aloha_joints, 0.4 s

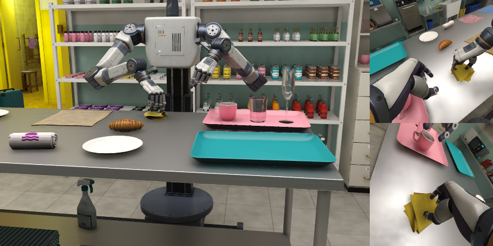R joints 45 24 -57 104 51 -70 1, 504 11 941, 0 0 -100, 50 87 0, 24, tips 15 19 124, 16 74 125, 7 43 74, -10 40 66, -21 39 59. L joints 20 42 -11 128 57 -83 39, 471 177 1052, -7 -42 -91, -98 18 0, 17, tips 15 -24 125, 15 -70 126, 6 -43 74, -10 -40 66, -21 -39 59. Torso joints 770. Base. Camera 2134 417 1288, -96 -16 -24, -17 99 -1
[0.353, 0.740, -0.200, 2.239, 1.003, -1.445, 0.689, 0.18, 0.015, -0.024, 0.125, 0.015, -0.070, 0.126, 0.006, -0.043, 0.074, -0.010, -0.040, 0.066, -0.021, -0.039, 0.059, 0.787, 0.426, -0.992, 1.809, 0.891, -1.220, 0.022, 0.25, 0.015, 0.019, 0.124, 0.016, 0.074, 0.125, 0.007, 0.043, 0.074, -0.010, 0.040, 0.066, -0.021, 0.039, 0.059, 0.770, 0.000, 0.000, 0.000]

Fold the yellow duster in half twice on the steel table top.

[0.353, 0.740, -0.200, 2.239, 1.003, -1.445, 0.689, 0.18, 0.015, -0.024, 0.125, 0.015, -0.070, 0.126, 0.006, -0.043, 0.074, -0.010, -0.040, 0.066, -0.021, -0.039, 0.059, 0.778, 0.414, -1.000, 1.768, 0.882, -1.192, 0.000, 0.25, 0.015, 0.019, 0.124, 0.015, 0.074, 0.125, 0.007, 0.043, 0.074, -0.010, 0.040, 0.066, -0.021, 0.039, 0.059, 0.770, 0.000, 0.000, 0.000]
